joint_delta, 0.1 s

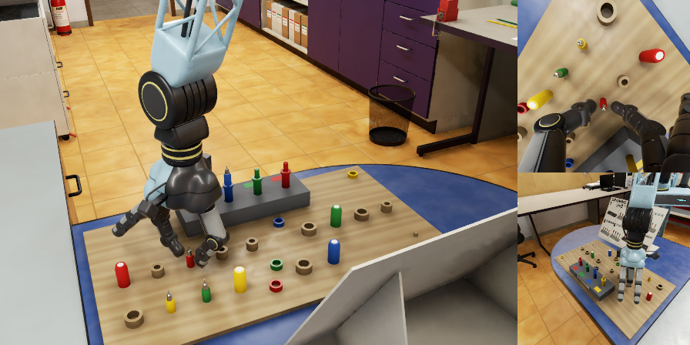R joints 14 48 1 106 0 23 -13, 701 -143 43, 5 0 -100, 100 0 5, 23, tips 0 -24 176, 30 124 157, 0 22 178, -30 124 157. Torso joints 530. Camera 254 378 566, 44 -75 -49, -87 -49 -3

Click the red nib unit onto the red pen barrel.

R501508500498500492499501t500500500i500500501m500500501r500500500
